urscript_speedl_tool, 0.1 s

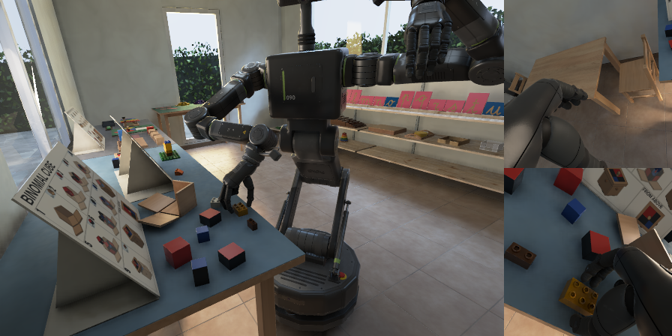R -63 384 718, 0 100 0, -90 0 -44, 46, tips 15 16 124, 24 77 126, 6 77 125, -10 41 66, -21 39 59. L 351 19 609, 0 100 0, 46 0 89, 96, tips 15 12 123, 21 -106 124, 4 -106 125, -13 -107 122, -28 -104 102. Base. Camera 1146, -2 34 94, 100 6 0

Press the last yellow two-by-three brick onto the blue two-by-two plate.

speedl(in_tool([0.000, 0.000, 0.000, 0.00, 0.00, 0.00]), a=5) # right
rq_move(148) # right
set_thumb([-0.001, 0.024, 0.000]) # right
set_index([0.000, -0.031, 0.000]) # right
set_middle([0.000, -0.024, 0.000]) # right
set_ring([0.000, 0.000, 0.000]) # right
set_little([0.000, 0.000, 0.000]) # right
speedl(in_tool([0.000, 0.000, 0.000, 0.00, 0.00, 0.00]), a=5) # left
rq_move(0) # left
set_thumb([0.000, 0.000, 0.000]) # left
set_index([0.000, 0.000, 0.000]) # left
set_middle([0.000, 0.000, 0.000]) # left
set_ring([0.000, 0.000, 0.000]) # left
set_little([0.000, 0.000, 0.000]) # left
set_base([0.000, 0.000, 0.00])
